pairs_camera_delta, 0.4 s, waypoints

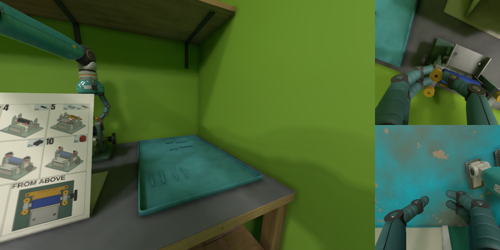R 99 776 -324, 0 98 19, -41 -17 90, 33, tips 0 -26 146, 12 24 147, -12 24 147. L -387 -38 534, 4 97 23, -75 18 -64, 13, tips 0 15 144, 12 -15 145, -12 -15 145. Base. Head 46 11. Camera 1047, 0 -98 -19

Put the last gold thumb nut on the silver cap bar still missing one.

R: position x=+0 y=+0 z=+0 grip=+1 thumb thumb_x=+0 thumb_y=+0 thumb_z=+0 index index_x=+0 index_y=+0 index_z=+0 middle middle_x=+0 middle_y=+0 middle_z=+0 | L: position x=-1 y=+2 z=-1 rotation rx=-0.1 ry=-0.1 rz=+0.1 grip=-13 thumb thumb_x=+0 thumb_y=-25 thumb_z=-13 index index_x=+0 index_y=+21 index_z=-9 middle middle_x=+0 middle_y=+21 middle_z=-9 | base forward=+0 left=+0 turn_left=+0.0 | head pan=+0.0 tilt=-0.1
